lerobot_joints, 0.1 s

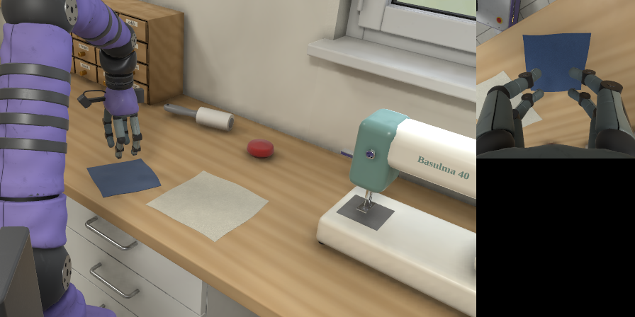R joints 3 24 -10 95 5 61 -37, 541 -93 86, 0 0 -100, 93 38 0, 40, tips 18 -28 147, 18 28 147, -18 28 147, -18 -28 147. Torso joints 471. Camera -502 -192 645, 86 -14 -49, -13 -99 7
{"j1.pos": 3.3, "j2.pos": 23.8, "j3.pos": -10.2, "j4.pos": 95.5, "j5.pos": 4.9, "j6.pos": 61.1, "j7.pos": -37.2, "grip.pos": 32, "thumb_x.pos": 18.4, "thumb_y.pos": -28.1, "thumb_z.pos": 146.6, "index_x.pos": 18.4, "index_y.pos": 27.8, "index_z.pos": 146.7, "middle_x.pos": -18.4, "middle_y.pos": 27.8, "middle_z.pos": 146.7, "ring_x.pos": -18.4, "ring_y.pos": -27.8, "ring_z.pos": 146.7, "t1.pos": 471.2}

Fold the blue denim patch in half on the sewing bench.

{"j1.pos": 3.3, "j2.pos": 24.0, "j3.pos": -10.2, "j4.pos": 95.8, "j5.pos": 4.9, "j6.pos": 60.6, "j7.pos": -37.4, "grip.pos": 32, "thumb_x.pos": 18.4, "thumb_y.pos": -28.0, "thumb_z.pos": 147.1, "index_x.pos": 18.4, "index_y.pos": 28.2, "index_z.pos": 146.8, "middle_x.pos": -18.4, "middle_y.pos": 28.2, "middle_z.pos": 146.8, "ring_x.pos": -18.4, "ring_y.pos": -28.3, "ring_z.pos": 146.8, "t1.pos": 471.1}
